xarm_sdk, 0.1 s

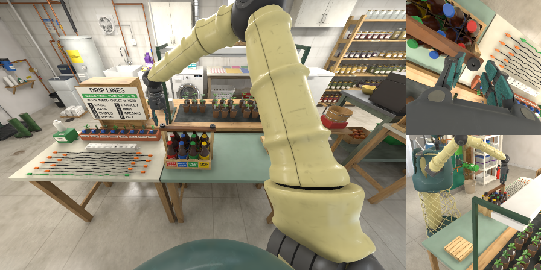R 824 -115 1095, 0 0 -100, 24 97 1, 46. Base. Camera 129 -38 1514, 70 -34 -62, -44 -90 0
arm.set_servo_cartesian([823.9, -114.8, 1094.8, 179.7, 0.2, 166.1])
arm.set_gripper_position(349)
base.move(0.0, 0.0, 0.0)

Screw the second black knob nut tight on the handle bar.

arm.set_servo_cartesian([810.2, -114.0, 1134.5, 180.2, 0.1, 166.1])
arm.set_gripper_position(652)
base.move(0.0, 0.1, 0.0)
